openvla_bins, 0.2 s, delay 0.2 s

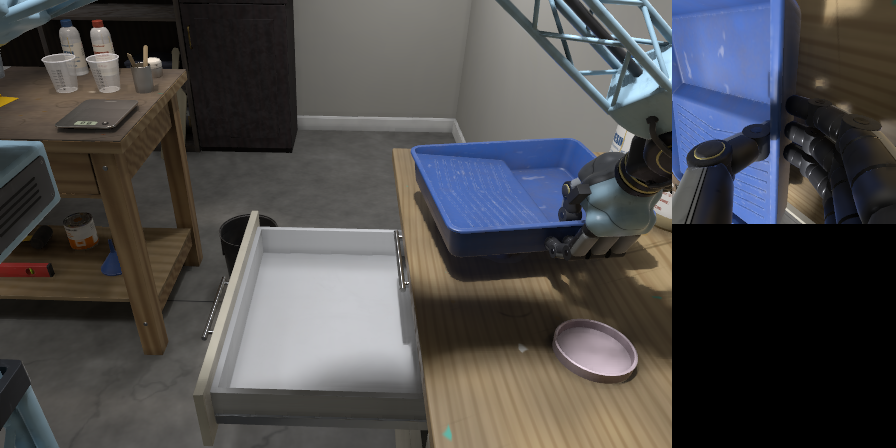R 368 14 820, -6 41 91, 9 91 -41, 0, tips 0 -14 175, 30 10 178, 0 10 178, -30 10 178. Camera 1443, 1 -84 -54

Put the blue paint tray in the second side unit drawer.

126 124 125 128 128 128 0 128 128 128 128 128 128 128 128 128 128 128 128
